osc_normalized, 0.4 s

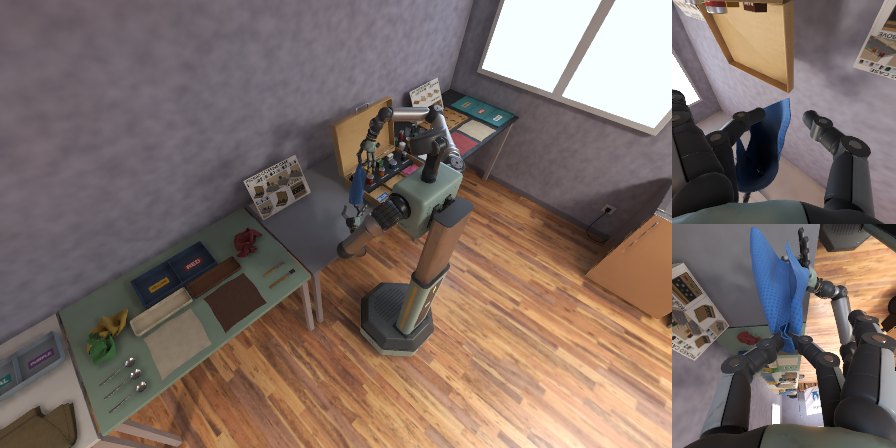R 520 -58 472, 0 42 -91, -100 -1 0, 0, tips 0 -7 145, 23 78 145, 0 6 148, -23 78 145. L 523 14 152, 80 -55 24, 56 83 0, 43, tips 0 32 145, 23 -103 129, 0 -29 146, -23 -101 131. Base. Camera -470 998 1618, 49 -42 -76, -66 -75 -1

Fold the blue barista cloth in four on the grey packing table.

[0.000, 0.000, 0.000, 0.000, 0.000, 0.000, 1.00, 0.000, 0.000, 0.000, 0.000, 0.000, 0.000, 0.000, 0.000, 0.000, 0.000, 0.000, 0.000, 0.118, -0.057, 0.057, 0.000, 0.000, 0.000, 0.39, 0.000, -0.026, -0.003, 0.000, 0.008, 0.002, 0.000, 0.033, -0.002, 0.000, 0.001, 0.001, 0.000, 0.000, 0.000]
